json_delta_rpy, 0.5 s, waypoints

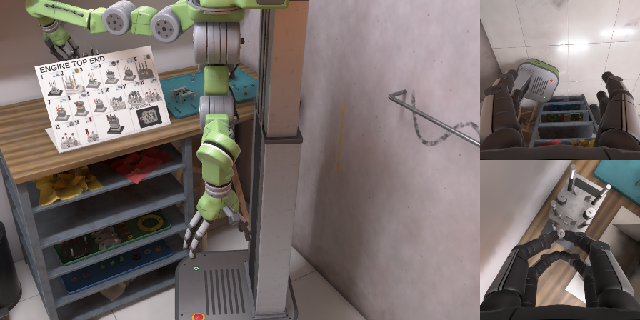R 599 -510 1008, -21 -38 -90, -87 49 0, 4, tips 19 -9 146, 18 11 147, -18 6 145, -18 -6 145. L 95 469 924, 0 0 -100, 93 37 0, 126, tips 18 74 147, 18 -74 147, -18 -74 147, -18 74 147. Base. Camera 159 1439 1782, -10 -84 -54, -99 10 2

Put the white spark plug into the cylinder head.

{"right": {"position": {"x": -0.8, "y": -0.2, "z": -8.3}, "rotation": {"roll": 0.4, "pitch": 0.0, "yaw": 0.0}, "grip": 0.00, "thumb": {"thumb_x": -0.1, "thumb_y": 10.7, "thumb_z": -4.8}, "index": {"index_x": 0.0, "index_y": -16.2, "index_z": -7.4}, "middle": {"middle_x": 0.0, "middle_y": -11.2, "middle_z": -5.2}, "ring": {"ring_x": 0.0, "ring_y": 11.1, "ring_z": -5.2}}, "left": {"position": {"x": 0.6, "y": -0.2, "z": 0.1}, "rotation": {"roll": 0.0, "pitch": 0.1, "yaw": 0.0}}}
